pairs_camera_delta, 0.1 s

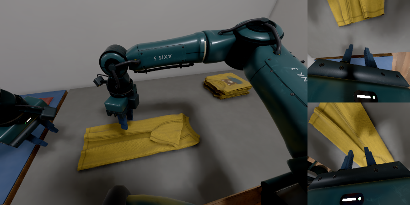R -91 64 420, 0 78 63, 26 -60 75, 34. L -321 101 371, -5 61 79, -24 76 -61, 34. Base. Head -14 39. Camera 1194, 0 -78 -63

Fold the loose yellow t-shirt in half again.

R: position x=-15 y=-8 z=+10 rotation rx=+0.0 ry=+6.2 rz=+5.0 | L: position x=+11 y=+5 z=-5 rotation rx=-1.0 ry=+5.3 rz=+6.2 | base forward=+0 left=+0 turn_left=+0.0 | head pan=+0.1 tilt=+0.1
